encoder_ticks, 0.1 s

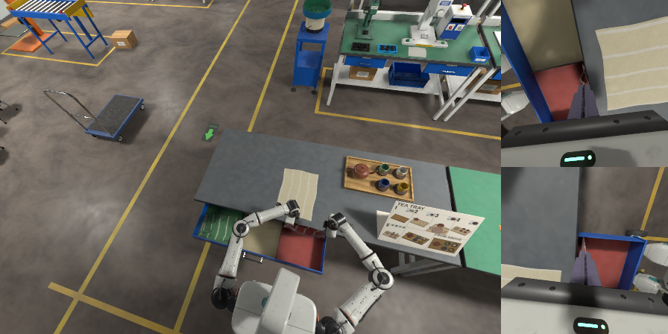R joints 98 40 -98 84 -82 85 -42, 529 -218 866, 0 5 -100, -100 7 0, 3. L joints 99 3 -103 60 -74 82 -40, 546 -5 868, 0 -5 -100, 100 -8 0, 3. Torso joints 281. Base. Camera 88 20 2284, 48 20 -85, 26 -96 -8
3158,2502,932,3006,1118,3018,1569,3,3179,2087,877,2729,1207,2980,1594,3,281,0,0,2048

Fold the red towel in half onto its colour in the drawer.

3150,2514,928,3034,1110,3007,1585,0,3174,2101,872,2765,1200,2966,1614,2,281,0,0,2048
